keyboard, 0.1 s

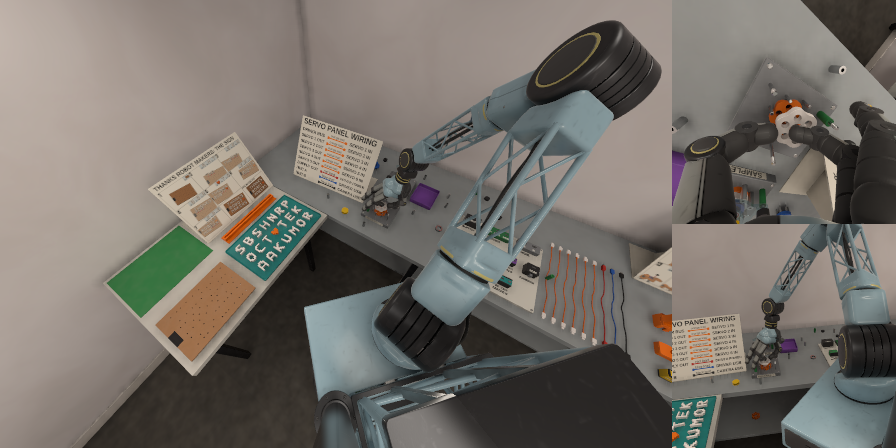R 225 809 648, -21 98 2, -98 -21 6, 12, tips 0 -20 158, 30 94 176, 0 16 160, -30 97 176. Base. Camera 871, 0 83 56, 100 0 0

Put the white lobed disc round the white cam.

> f2 w1 l2 x12
